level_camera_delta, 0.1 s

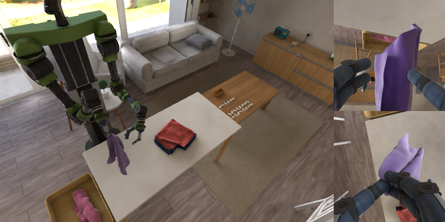R -298 867 580, 18 95 -25, -54 31 78, 0, tips 0 -8 146, 12 2 147, -12 3 148. L -208 1117 699, -53 58 -62, 76 0 -65, 50, tips 0 34 145, 12 -33 146, -12 -33 146. Base. Camera 2140, 4 75 66, 100 -5 0

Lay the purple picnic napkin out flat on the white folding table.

R500500500t500517492i500487494m500486493 L481515482500502500501t500500500i500500500m500500500 B500500500
